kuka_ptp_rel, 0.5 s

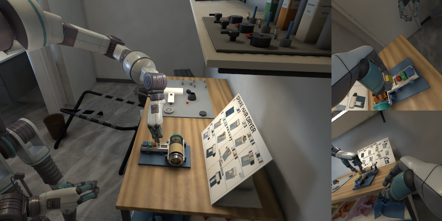R joints -4 43 -38 123 22 -9 60, 384 3 67, 8 86 -50, 97 5 25, 6, tips 22 45 153, 30 71 155, 6 71 154. L joints 22 66 -31 116 78 -51 -43, 525 311 108, 17 7 -98, -35 94 0, 11, tips 21 -35 153, 23 -78 155, 9 -55 83. Torso joints 559. Base. Camera 817 -338 728, -31 77 -56, 92 38 2

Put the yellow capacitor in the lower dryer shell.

R: GRIP(6.3)
L: PTP_REL {A1 -0.26, A2 -0.29, A3 -0.24, A4 -0.14, A5 -0.90, A6 0.39, A7 0.31}
L: GRIP(0.0)
